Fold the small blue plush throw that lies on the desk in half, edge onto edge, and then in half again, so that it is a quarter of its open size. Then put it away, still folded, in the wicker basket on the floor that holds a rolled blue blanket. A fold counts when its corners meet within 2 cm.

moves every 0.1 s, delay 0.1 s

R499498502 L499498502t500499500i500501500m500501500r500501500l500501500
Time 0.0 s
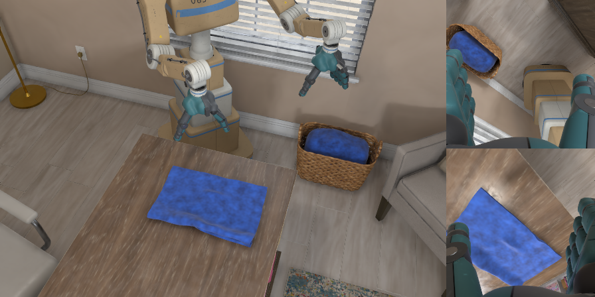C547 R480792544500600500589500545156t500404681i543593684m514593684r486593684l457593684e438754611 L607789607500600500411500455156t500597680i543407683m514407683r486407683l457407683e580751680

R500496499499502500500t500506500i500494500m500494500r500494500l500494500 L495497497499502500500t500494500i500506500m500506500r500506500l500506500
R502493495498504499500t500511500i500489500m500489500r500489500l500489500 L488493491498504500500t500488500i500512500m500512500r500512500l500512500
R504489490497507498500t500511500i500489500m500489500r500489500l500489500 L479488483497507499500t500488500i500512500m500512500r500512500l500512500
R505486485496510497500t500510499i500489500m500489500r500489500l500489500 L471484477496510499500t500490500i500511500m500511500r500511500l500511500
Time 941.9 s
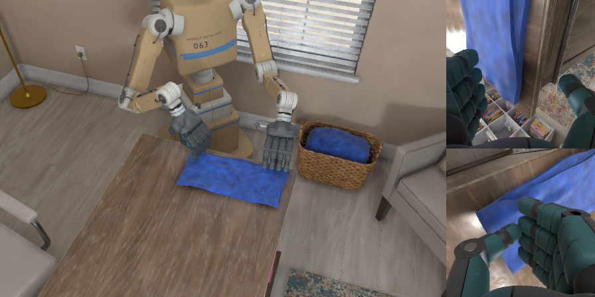C547 R477825547541586471570449450000t500488679i543507683m514507683r486507683l457507683e401814613 L557837538484570430516572568118t500574680i543430684m514430684r486430684l457430684e553812664

L500498502
hold
Rt500501501m500499500r500499500
L500498501
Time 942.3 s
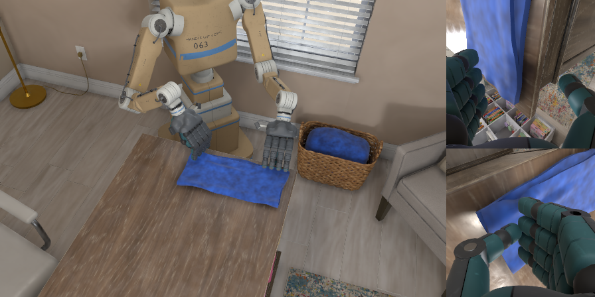C547 R477825547541586470570449450000t500488679i543507683m514507683r486507683l457507683e401814613 L557837538484570430516572568118t500574680i543430684m514430684r486430684l457430684e553812664

R500499500 L500499500
Rt500501500
hold
hold
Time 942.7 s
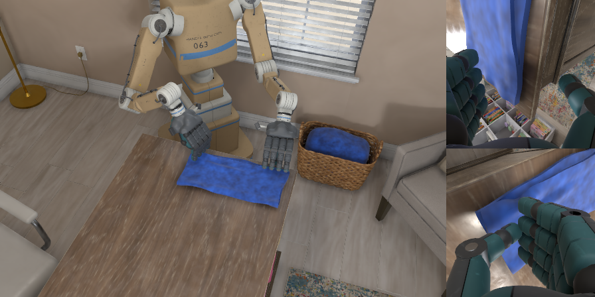C547 R477826547541586470570449450000t500488680i543507684m514507684r486507684l457507684e401815613 L557838538484569430516572568118t500574680i543430684m514430684r486430684l457430684e553812664

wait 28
R501501502 L500502502
R501505502 L500506502
R500508501 L500508502
R500507501 L500507502
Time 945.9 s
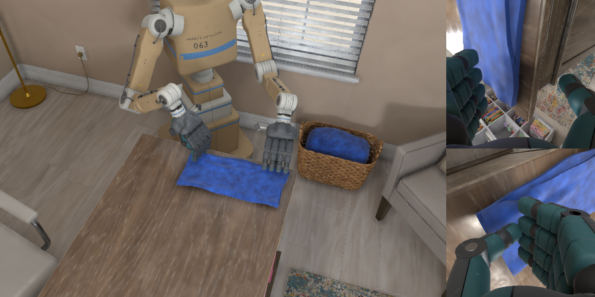C547 R477828547541586470570449450000t500488680i543507684m514507684r486507684l457507684e401816614 L557840538484570430516572568118t500574680i543430684m514430684r486430684l457430684e553813665

R500507502 L500507502
R500507502 L500507502
R500507501t500505498i500497499m500497499r500497499l500497499 L500508502
R500506501t500513494i500493497m500493497r500493497l500493497 L500508502
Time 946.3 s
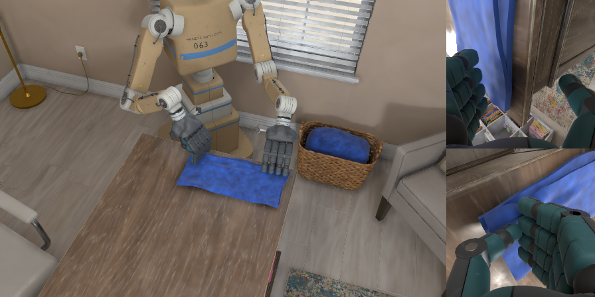C547 R477832547541586470570449450000t500489680i543507684m514507684r486507684l457507684e401818616 L557844538484569430516572568118t500574680i543430684m514430684r486430684l457430684e552814665

R501507501t500521488i500490495m500490495r500490495l500490495 L501508502
R501506501t500521488i500490495m500490495r500490495l500490495 L500506502
R500503502t500520489i500491496l500491496 L500503502
R500500502t500519490m500491496r500491496 L500500503
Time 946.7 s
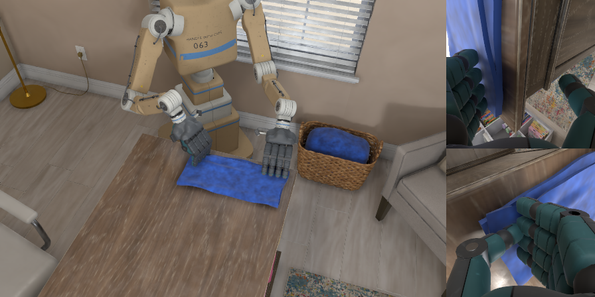C547 R477835547541586470570449450000t500491678i543505683m514505683r486505683l457505683e401820618 L557848538484569430516572568118t500574680i543430684m514430684r486430684l457430684e552814666

R502499501 L502498505500499500500
R504499501500499500500 L505498507
R505499501500498500500 L506498507500498500500
R505499501500498501500 L506498508500498500500
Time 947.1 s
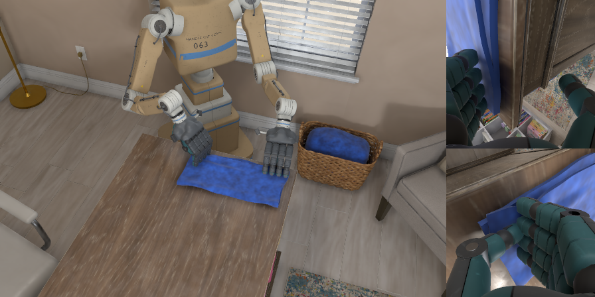C547 R479835547542586471570449451000t500491678i543505683m514505683r486505683l457505683e403820617 L559848540486569430514572568119t500574680i543429684m514429684r486429684l457429684e553816667

R505499501500498501500 L505498508500498500500
R505499501500498500500 L505498508500498500500
R505499501500498500500 L504498508500498500500
R505498501 L505499508500498500500
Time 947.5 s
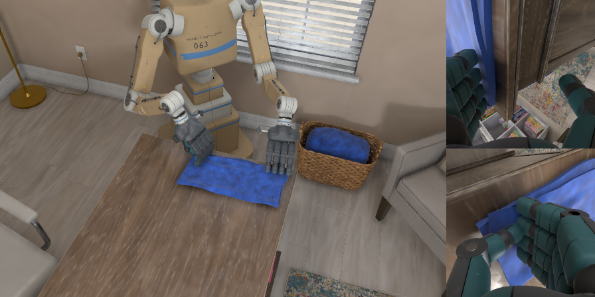C547 R481835547542586472572449453000t500491678i543505683m514505683r486505683l457505683e405820617 L561848543488570429512572568119t500574680i543429684m514429684r486429684l457429684e553819670

R505498501500499500500 L505498507500498500500
R505498501500498500500 L506498508500498500500
R505498501500498500500 L505498508500498500500
R506498501500498500500 L505499508500498500500
